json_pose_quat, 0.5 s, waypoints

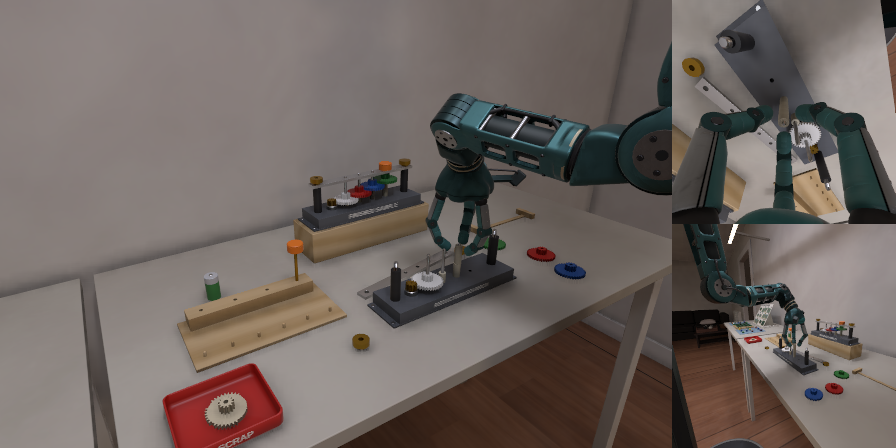R 405 33 896, 0 0 -100, -56 83 0, 30, tips 0 -23 152, 20 12 153, -20 12 152. Base. Camera -151 546 1257, 83 -39 -40, -44 -90 -3
{"arm": {"position": [0.405, 0.033, 0.896], "rotation": [0.000, 0.291, -0.957, 0.002], "gripper": 0.030, "thumb": [0.000, -0.023, 0.152], "index": [0.020, 0.012, 0.153], "middle": [-0.020, 0.012, 0.152]}, "base": [0.000, 0.000, 0.000]}

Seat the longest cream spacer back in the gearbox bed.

{"arm": {"position": [0.405, 0.033, 0.888], "rotation": [0.001, 0.290, -0.957, -0.004]}, "base": [0.000, 0.000, 0.001]}
